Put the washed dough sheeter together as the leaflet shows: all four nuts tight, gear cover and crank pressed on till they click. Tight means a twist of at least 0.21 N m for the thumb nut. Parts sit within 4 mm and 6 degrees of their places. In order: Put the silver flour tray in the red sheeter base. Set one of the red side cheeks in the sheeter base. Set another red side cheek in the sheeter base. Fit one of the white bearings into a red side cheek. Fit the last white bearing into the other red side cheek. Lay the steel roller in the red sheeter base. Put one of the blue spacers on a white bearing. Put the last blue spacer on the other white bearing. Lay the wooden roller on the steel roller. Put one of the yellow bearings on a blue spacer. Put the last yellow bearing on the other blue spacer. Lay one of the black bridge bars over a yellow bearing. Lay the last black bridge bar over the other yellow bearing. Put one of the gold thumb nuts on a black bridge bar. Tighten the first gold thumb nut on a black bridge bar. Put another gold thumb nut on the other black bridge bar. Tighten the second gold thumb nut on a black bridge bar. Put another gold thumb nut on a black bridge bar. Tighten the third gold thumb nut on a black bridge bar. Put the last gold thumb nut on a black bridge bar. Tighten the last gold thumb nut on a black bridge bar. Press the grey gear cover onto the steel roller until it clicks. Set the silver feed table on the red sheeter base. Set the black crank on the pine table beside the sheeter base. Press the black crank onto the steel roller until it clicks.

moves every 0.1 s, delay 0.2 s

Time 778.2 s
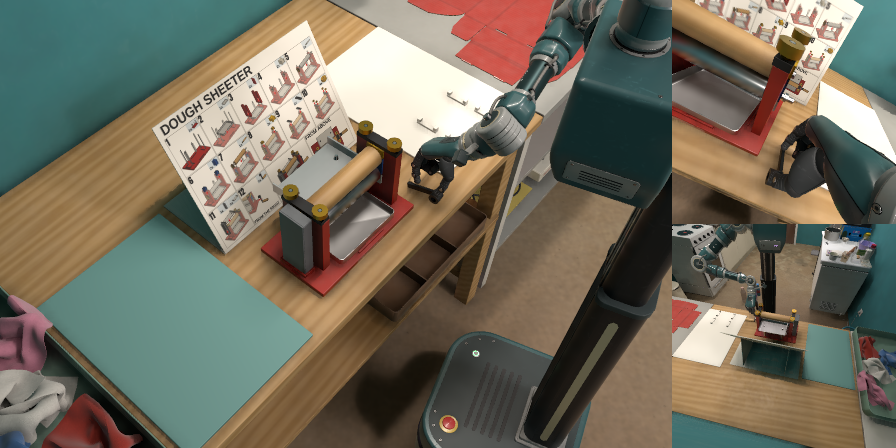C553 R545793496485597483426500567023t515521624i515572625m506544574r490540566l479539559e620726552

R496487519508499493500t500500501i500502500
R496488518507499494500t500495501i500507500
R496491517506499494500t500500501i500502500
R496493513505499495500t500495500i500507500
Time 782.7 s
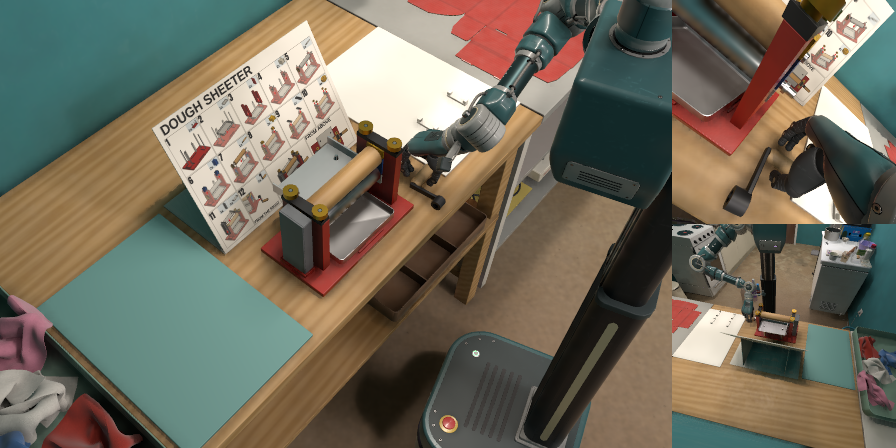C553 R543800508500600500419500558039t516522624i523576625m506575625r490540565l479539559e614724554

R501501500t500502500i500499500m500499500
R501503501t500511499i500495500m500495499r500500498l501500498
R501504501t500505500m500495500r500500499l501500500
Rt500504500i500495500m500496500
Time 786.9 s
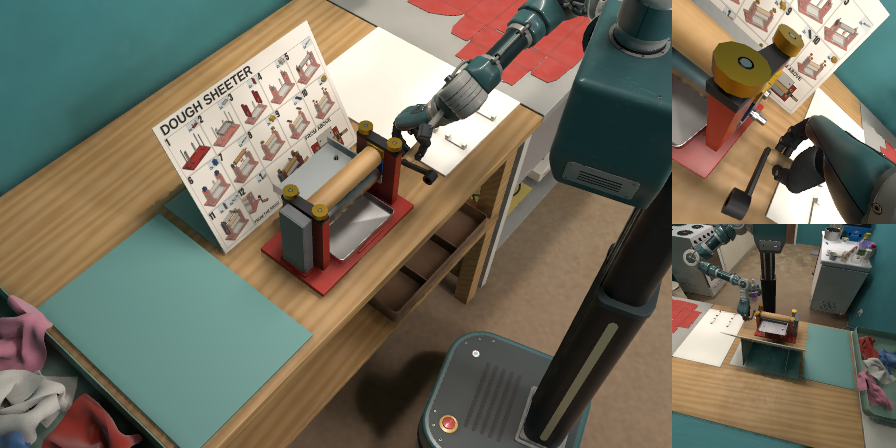C553 R537789516508599493421511560017t515530624i524562625m506563625r490542556l478542551e612717559

R485496511494502492500
R483497512495502493500
R482500513495503493500
R482501514495503493500
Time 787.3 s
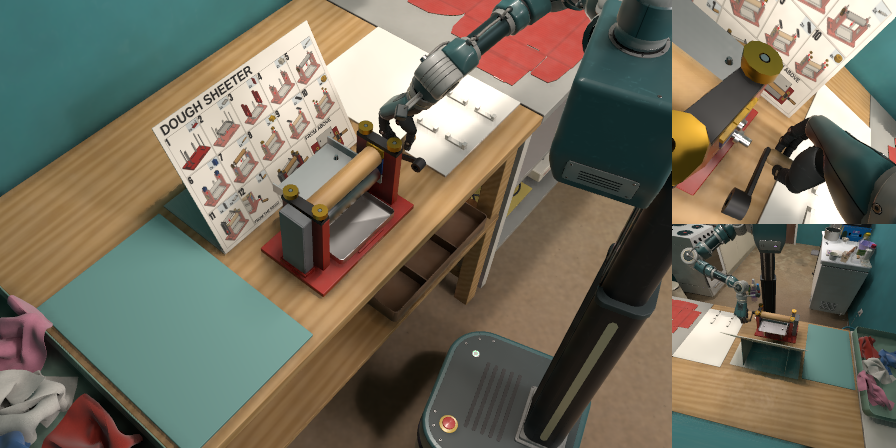C553 R532787520517597486424522561017t515530624i524562625m506563625r490542556l478542551e607714560

R483502513495502493500t504524492r500501499
R485502510495501494500
R488502507496501496500
R491501505498501497500
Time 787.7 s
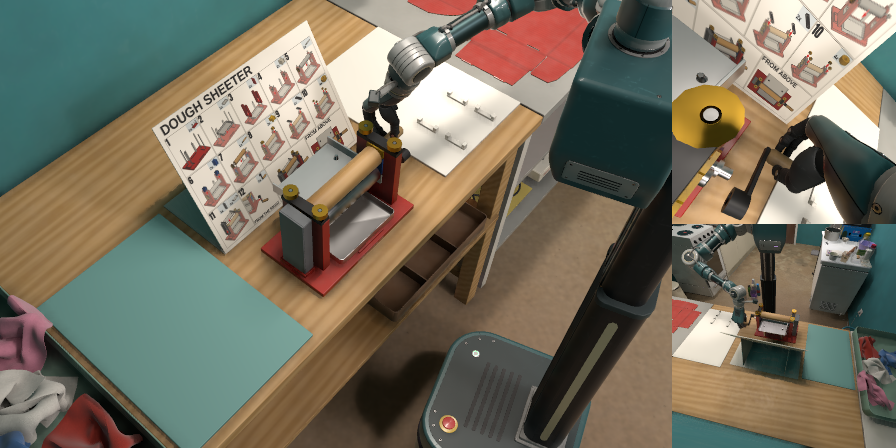C553 R525787525527594478429534561017t515530624i524562625m506562625r490542556l478542551e601713560

hold
hold
hold
hold
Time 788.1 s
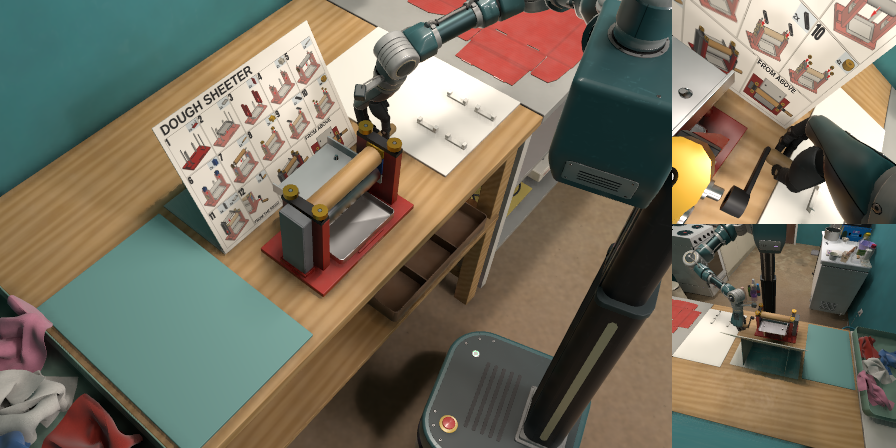C553 R521788528531592474432540561017t516530624i524562626m506562625r490543555l478542551e597713559

hold
R500500498
hold
R499499497499500500500
R499498497499500501500
R498498497499500501500
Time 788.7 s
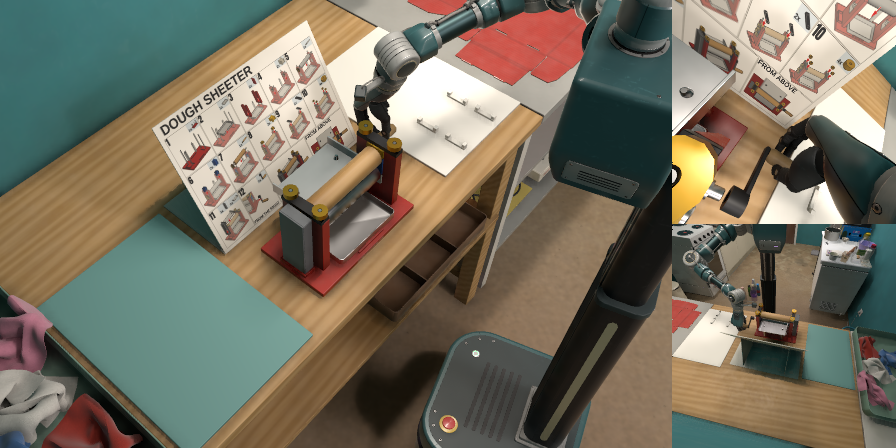C553 R521788528531592475431540561017t516530624i524562626m506562625r490543555l478542551e597714559

R499498498499500501500
R499498498
R499499498499499501500
R500499497t502523491
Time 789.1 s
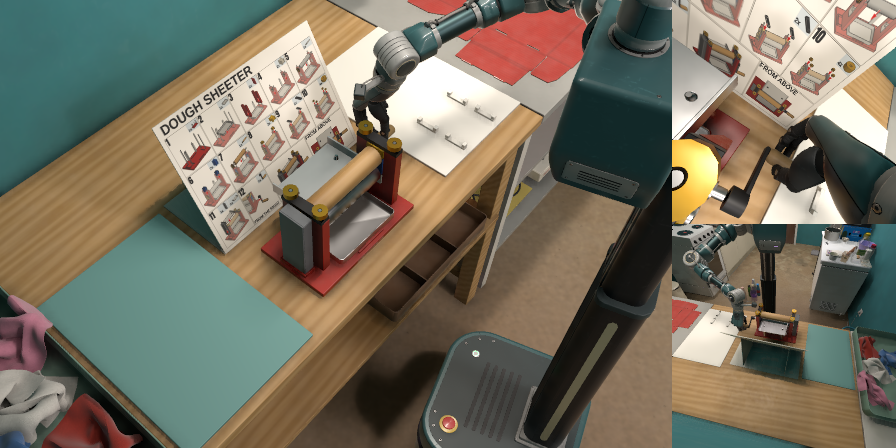C553 R520788527530591473431540560017t516530624i524562626m506562625r490543555l478542551e597714559

R500499498
hold
hold
hold
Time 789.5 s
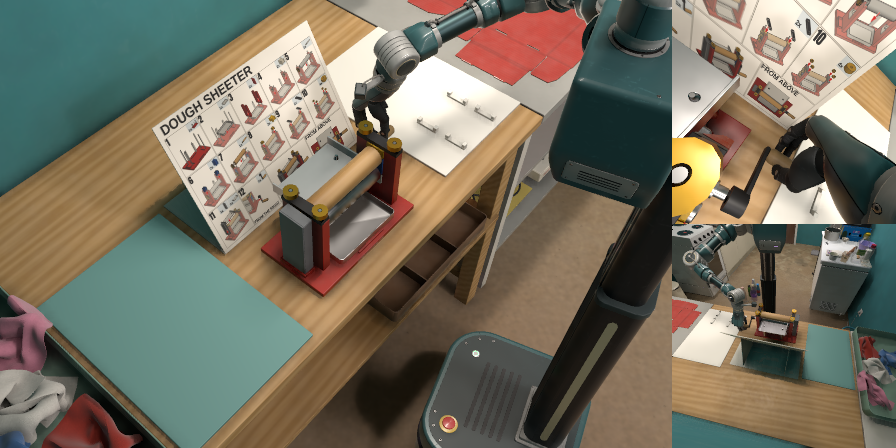C553 R520788527529591472430540559017t516530624i524562625m506562625r490543555l478542551e598714559

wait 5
R500500499501500499500
hold
R499500498
R499499498
R499499498
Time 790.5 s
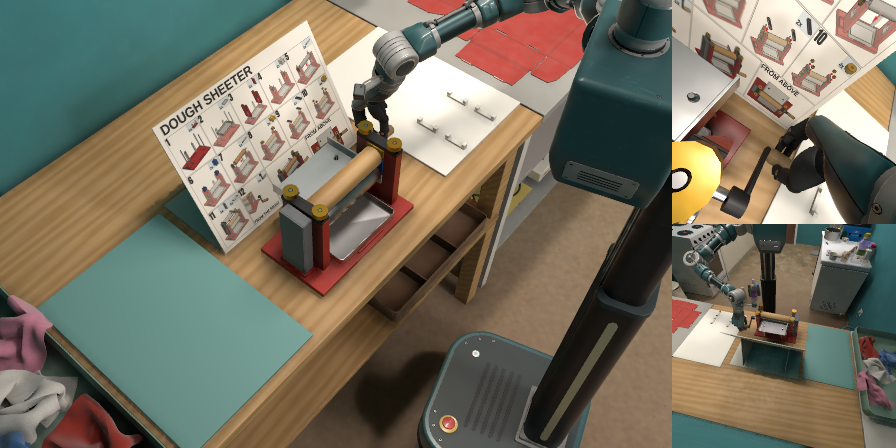C553 R519788527530591473430540559017t516530624i524562625m506562625r490543555l478542551e597714558

R499499498
hold
R500499498
R500498498
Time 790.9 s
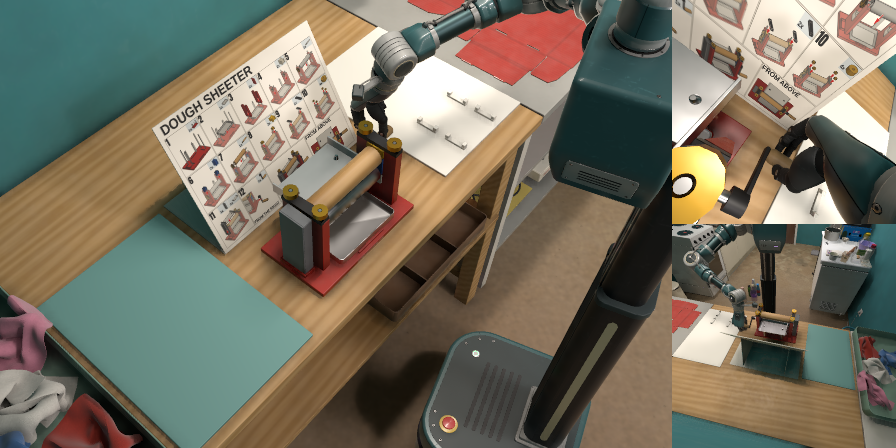C553 R519788526530591473431541559017t516530624i524562625m506562625r490543555l478542551e596714558

R500498497
R499499497
R499500497
R499500497
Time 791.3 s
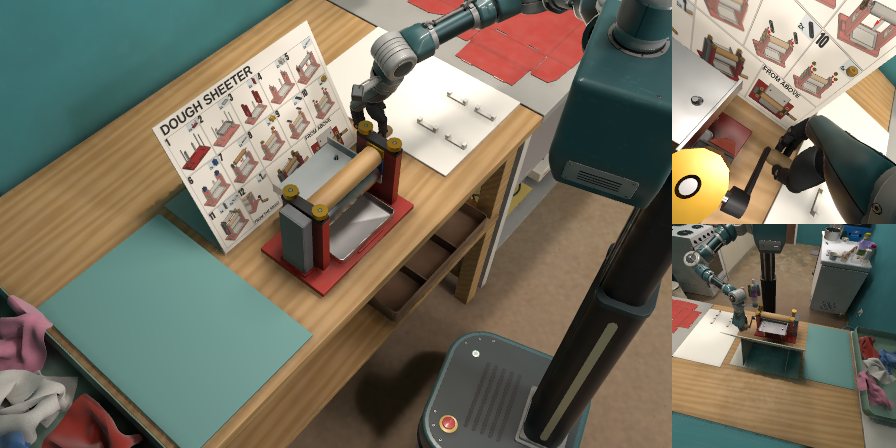C553 R519787526530591473431541560017t516530624i524562625m506562625r490543555l478542551e596714558

hold
R499499497
R499499497
R499499497
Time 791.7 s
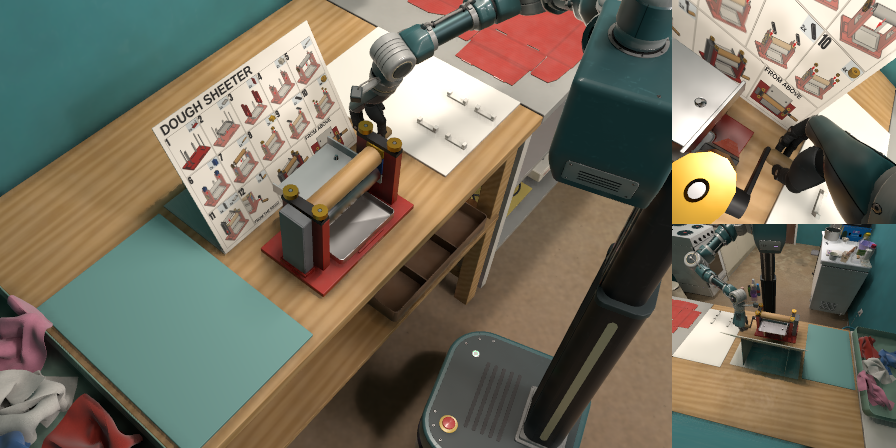C553 R518788525530591473431541559017t516530624i524562625m506562625r490543555l478542551e595714558

R499499497
R498499497
hold
hold
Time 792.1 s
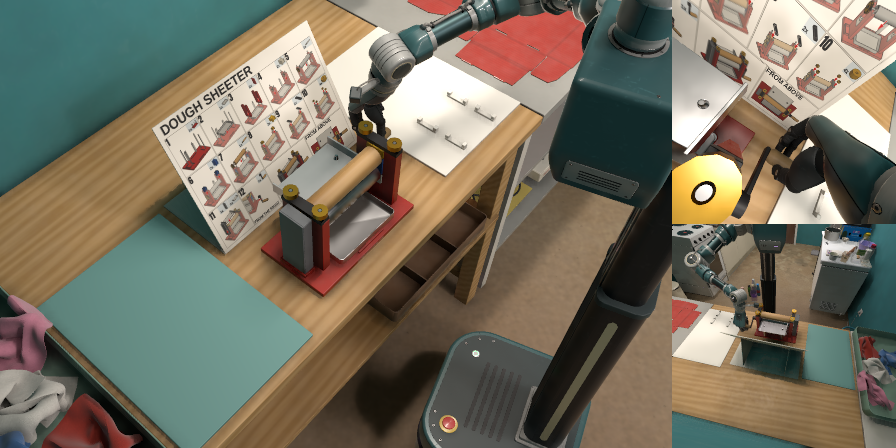C553 R518788525530591473431541559017t516530624i524562625m506562625r490543555l478542551e595715557

R500499498
hold
R500499497
R500499497
hold
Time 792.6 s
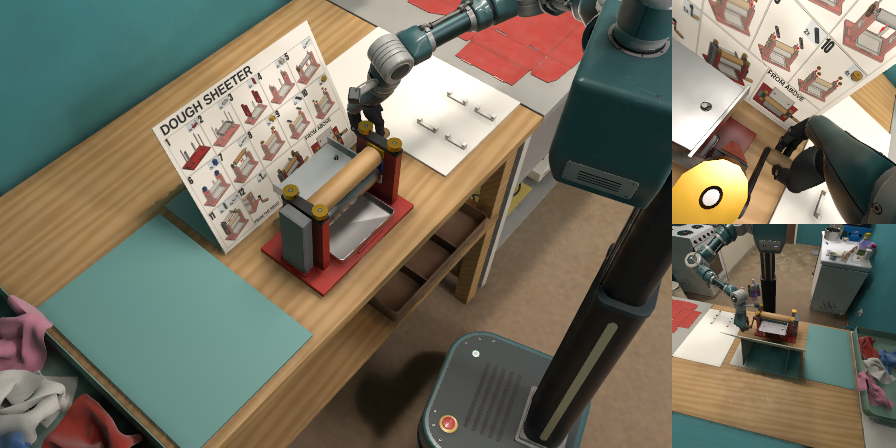C553 R517787524530591473431540559017t515530624i524562625m506562625r490543555l478542551e594715557

R500499497
hold
R499498497
hold
hold
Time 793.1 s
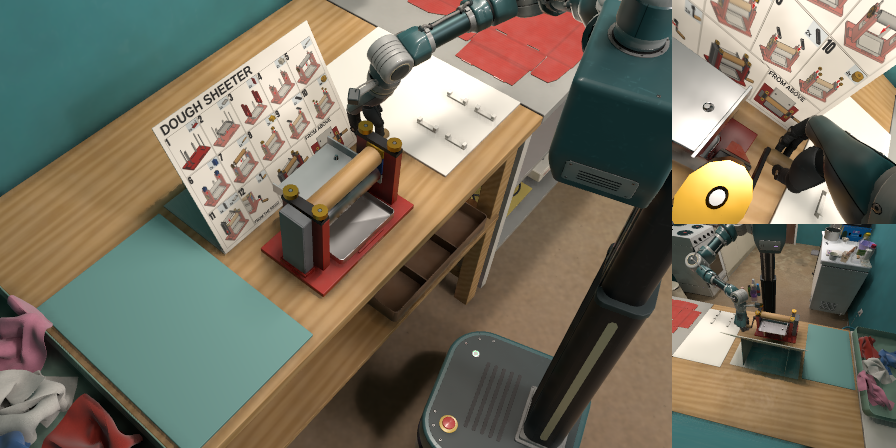C553 R517787523530591473431540560017t515530624i524562625m506563625r490543555l478542551e594715557

hold
Rt503527490i498485495m499487494
R500499498500501500500t503529488i498484494m499485493
R500500498t504530488
R500500498500502500500i497484494
R500500498500502499500t504531487e497498500
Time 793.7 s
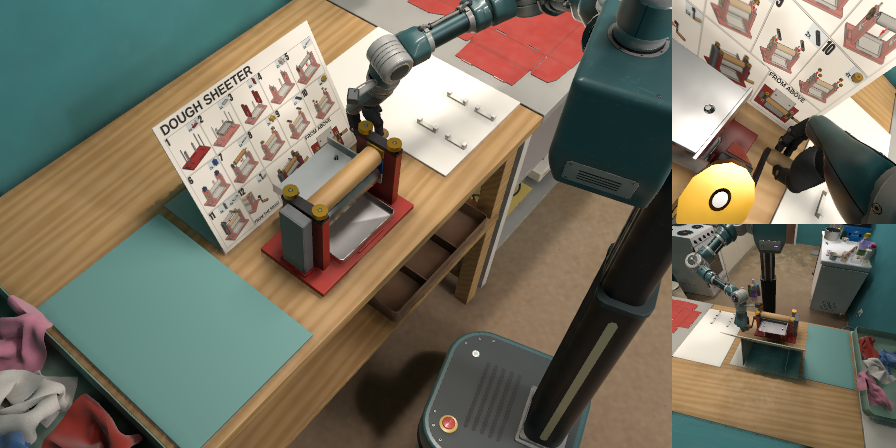C553 R516787523530592473431540560017t514531624i524562625m506563625r490543555l478542551e594715557

R500499498501502499500e496497500
R500499498501502499500
hold
R500500497500502500500
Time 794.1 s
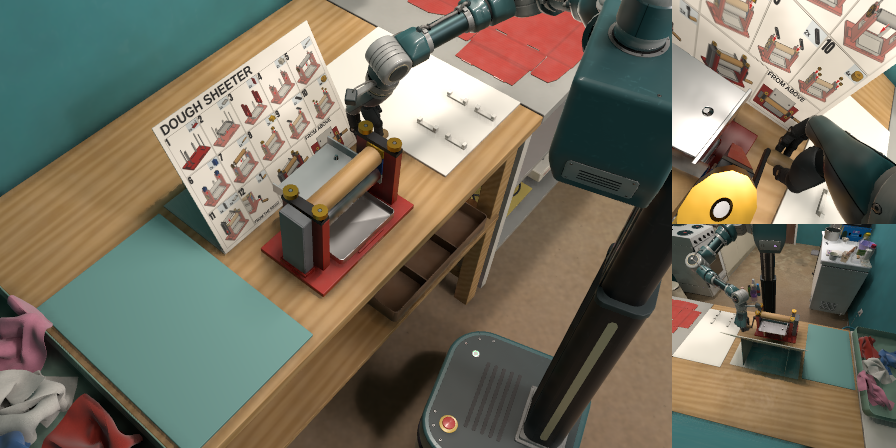C553 R516787523530591473433540562017t513531624i524562625m506563625r490543555l478542551e593715557

R500499497501502500500
R500499498501502499500t507531487
R500499498501502499500
hold
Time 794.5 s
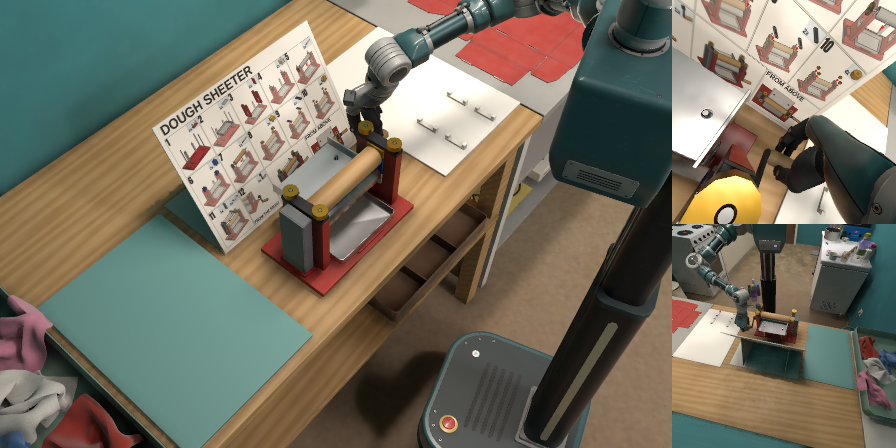C553 R516788523530592473434540564017t513531624i523561625m506563625r490543555l478542551e592715556

R500499498501502500500
hold
R500499498500502499500
R500499498500502499500
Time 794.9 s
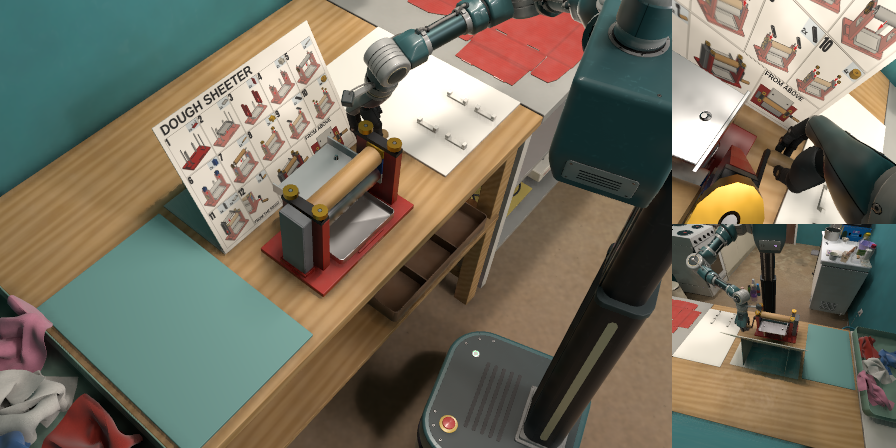C553 R516788523530592473436540566017t513531624i523561625m506563625r490543555l478542551e592715556

R499499498501502499500
R499499497501502500500
Rt509531487m499484492
R500499498500501500500
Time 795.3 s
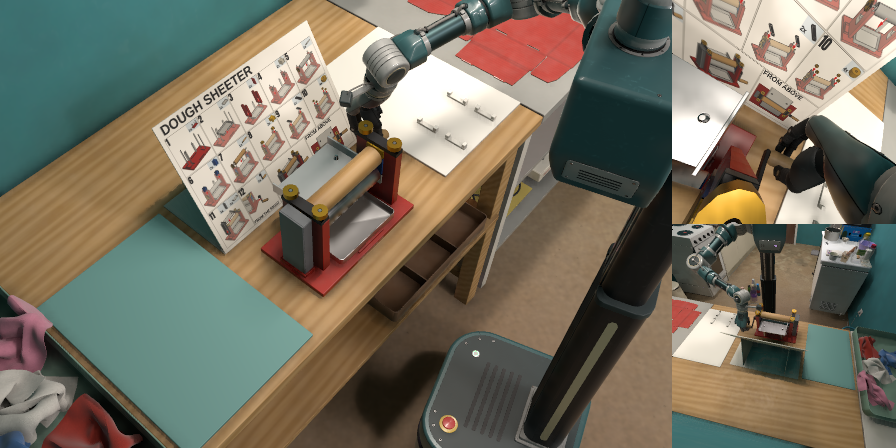C553 R516788523530591473438540567017t513530624i523561625m506563625r490543555l478542551e591715556

R500499498
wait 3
R500499499500499500500
Rt511531487
R501499499500499501500
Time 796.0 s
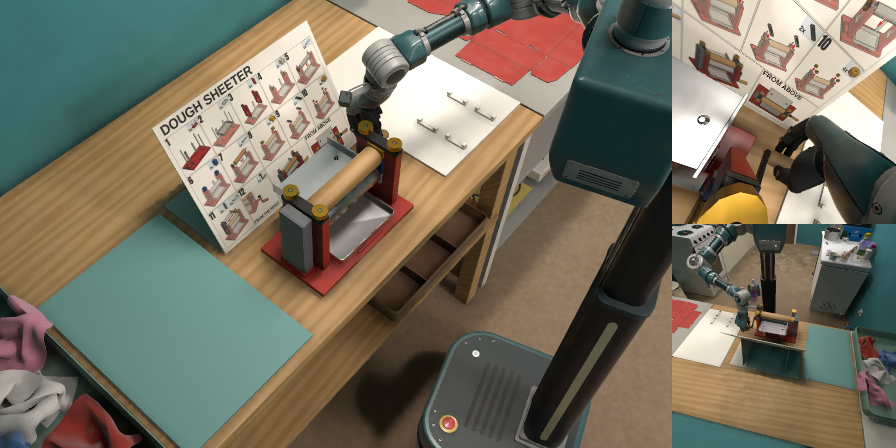C553 R516788523530591472439540568017t512530624i523561625m505563625r490543555l478542551e591716556

R501499499500499501500
R501498499
R501499499500499500500
R501499499499498500500
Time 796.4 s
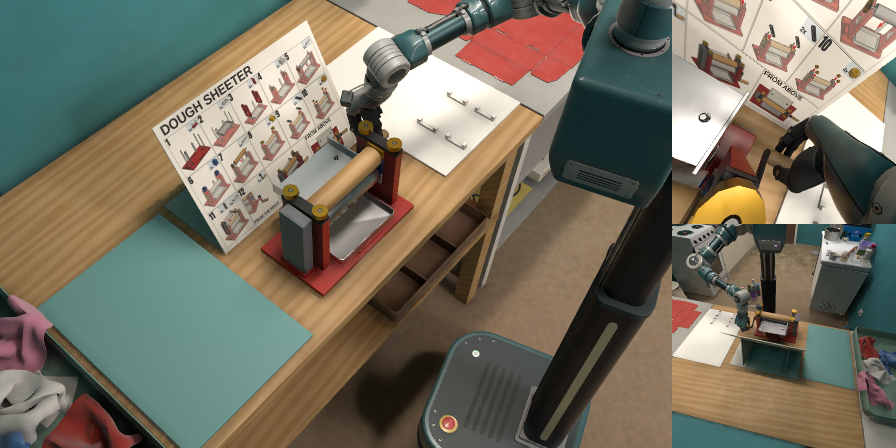C553 R516788523530592473437540566017t514530624i523561625m505563625r490543555l478542551e591715556

R501499500
R501499500500499500500
R501499500500499501500
hold
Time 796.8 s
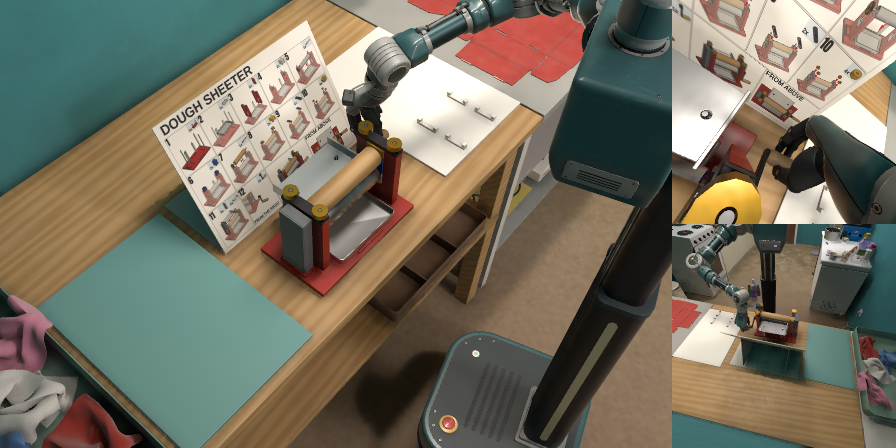C553 R516787523530591472435541564017t514530624i524561625m505562624r490543555l478542551e592715556

R501499500500499500500
R501499500500499500500
R501499500500499500500t508532486m500486493
R502499500500499500500
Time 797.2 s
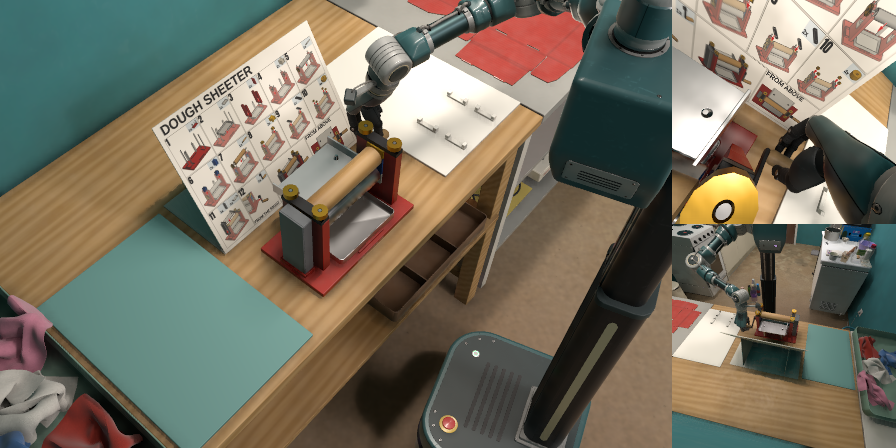C553 R516787523530591473434540563017t515530624i524561625m505562624r490543555l478542551e593715557

R502500500500499500500
R502500501500499501500
R501499501500499500500
R501499501
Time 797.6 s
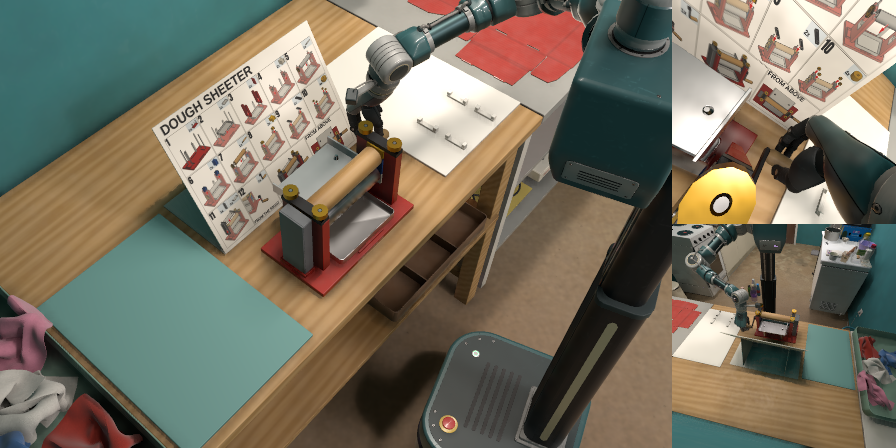C553 R517787523530591473432541561017t516530624i524561625m506562624r490543555l478542551e593715557

R500499500500500500500
hold
hold
Rt506532487i497484494
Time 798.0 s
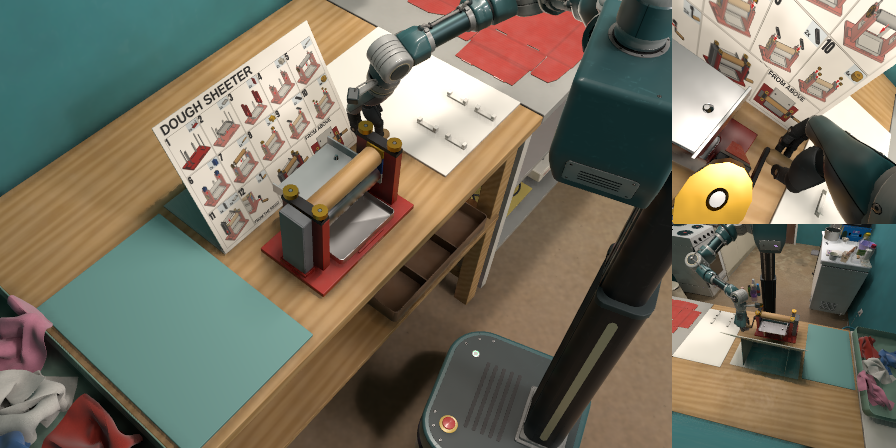C553 R517787523530591473431541560017t516530624i524562625m506562624r490543555l478542551e594714557

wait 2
R501500500
Rt504524491i499488496m500490496
R500500499t501509498i500496499m500496499
Rt500499500i500501500m500501500
Rt500499500i499501500
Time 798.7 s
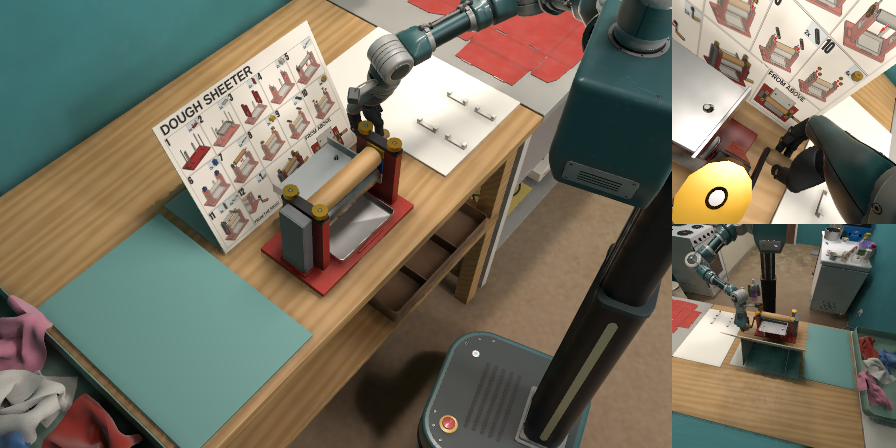C553 R517787523530591472431541560017t516530624i524562625m506562624r490543555l478542551e594715557

Rt500499500i499502500m500502500
Rt500499500i500502500m500502500
Rt500495500i500506500m500506500r500499502l500499501
Rt500490500i500511500m500512501r500499504l500499502
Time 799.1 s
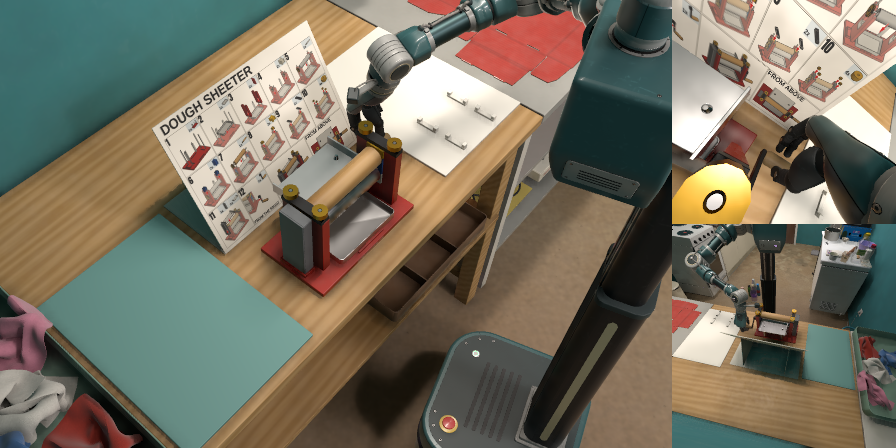C553 R517787524530591473431541560021t516528624i523563626m506563624r490543555l478542551e594715557

Rt500490500i500511500m500512501r500498507l501498505
Ri501508500m500507501l501499503
Rt499497500r500500503l501498505
Rr500500502
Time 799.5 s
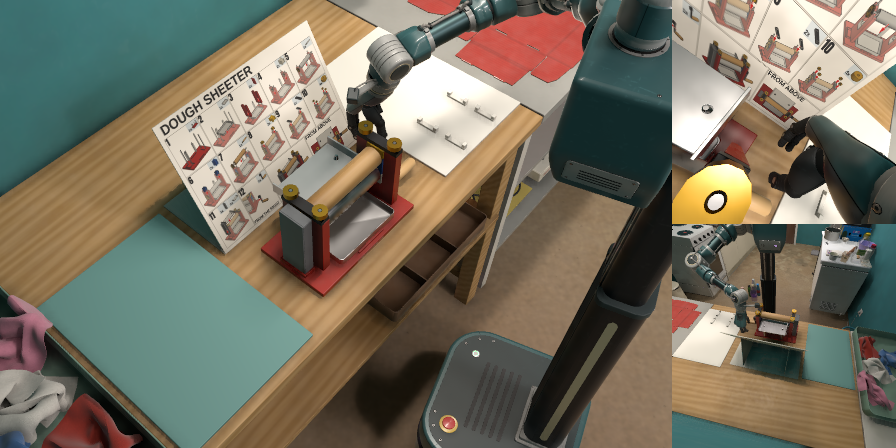C553 R517787523530591473431541560043t516518625i523575626m506576625r490541561l478540554e594715557

Rr500500502l500499504
Rr500500502l500500502
Rr500500502
hold
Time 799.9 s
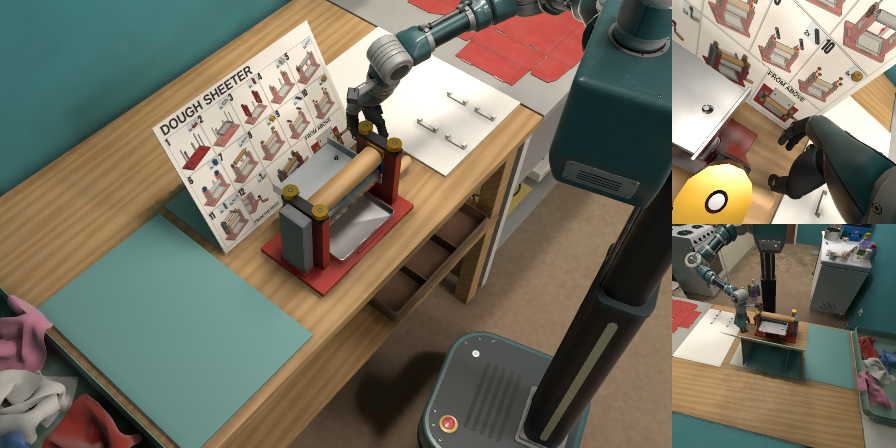C553 R517787523530591473431541560046t515516625i524577626m506577626r490541564l479539559e594715557

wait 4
R500497499m501501500
R499494500t500499500i500501500
R499490503
R499487505m500501500
R500485508
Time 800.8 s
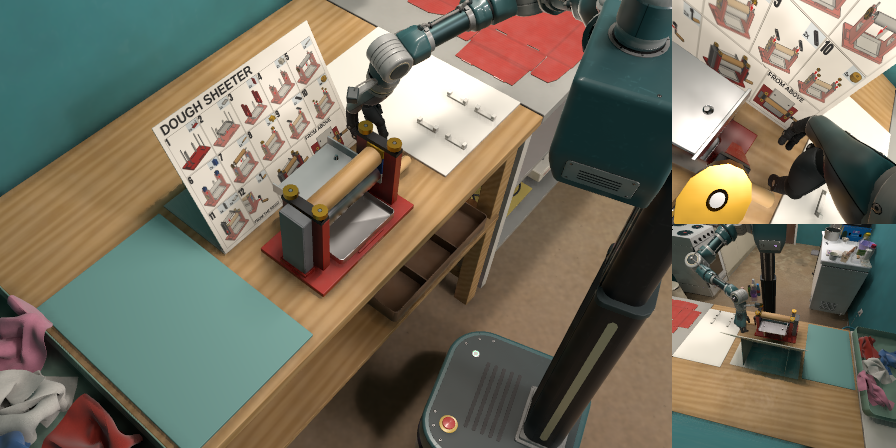C553 R516787524530591473431541560047t515516625i524578626m506578626r490541566l479539559e594714557

R501485509t500499500i500501500
R502486509
R502488508
R502490507
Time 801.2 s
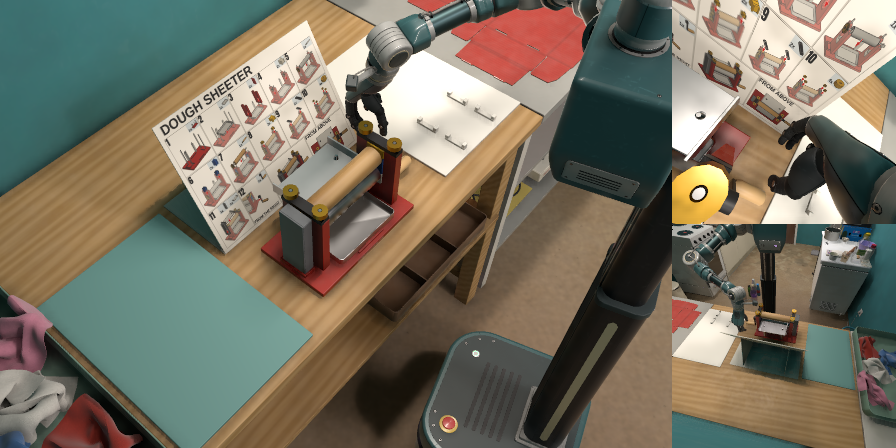C553 R516781527530591473431540560048t515515625i524578626m507578626r490541566l479539559e595712559

R501493505
R501496502
R501499500
hold
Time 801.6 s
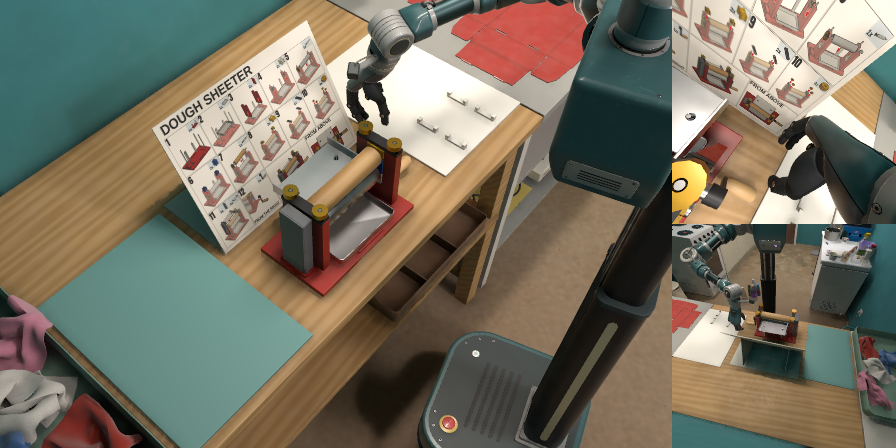C553 R517777530530591473431540560049t515515625i524579626m507579626r490541566l479539559e596709560

hold
R503495501t500497500i500502500m500503500
R507490504t500498500
R511482507t500494500i500506500m500507500
R514477509t500498500i500502500m500502500
